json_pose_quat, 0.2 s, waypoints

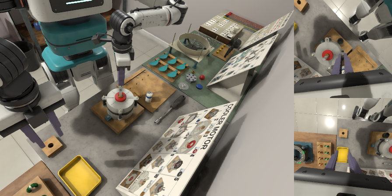R 521 -287 200, 0 0 -100, -13 99 0, 39. L 389 31 136, -1 0 -100, -90 44 1, 9. Base. Camera 815 -254 654, -43 48 -76, 62 77 13
{"right": {"position": [0.521, -0.287, 0.200], "rotation": [0.001, -0.065, 0.998, 0.001], "gripper": 0.039}, "left": {"position": [0.389, 0.031, 0.136], "rotation": [0.003, 0.530, -0.848, -0.002], "gripper": 0.009}, "base": [0.000, 0.000, 0.000]}

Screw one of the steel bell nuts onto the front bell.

{"left": {"position": [0.388, 0.031, 0.131], "rotation": [-0.001, 0.530, -0.848, -0.001], "gripper": 0.000}}
